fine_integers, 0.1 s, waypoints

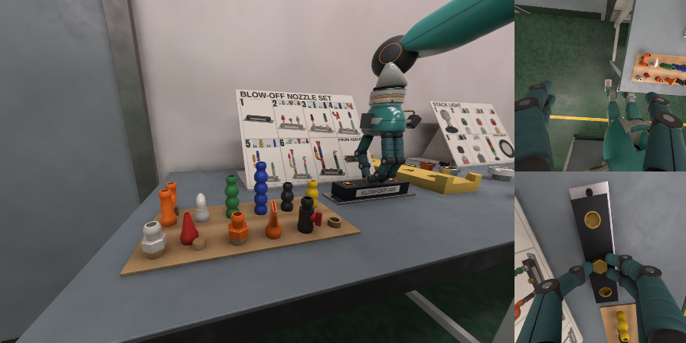R 483 -384 54, 0 0 -100, -99 13 0, 16, tips 0 -18 145, 12 15 147, -12 15 146. L 464 245 338, 0 0 -100, 0 -100 0, 126, tips 0 75 145, 12 -74 147, -12 -74 147. Base. Head -16 15. Camera 189 -25 161, 93 -26 -26, -27 -96 0
48331,-38393,5390,-20686,23614,-8,1650,0,-1837,14543,1152,1501,14705,-1151,1545,14637,46423,24550,33785,-31406,-12,16,12610,0,7515,14544,1151,-7408,14653,-1152,-7407,14653,0,0,0,-2735,2606

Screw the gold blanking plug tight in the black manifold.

48284,-38438,5332,-17204,26269,-3,1586,0,-1984,14511,1151,1550,14576,-1151,962,14646,46383,24532,33812,-31412,-11,6,12610,0,7515,14544,1152,-7408,14653,-1152,-7408,14653,-58,46,-1,-2719,2545
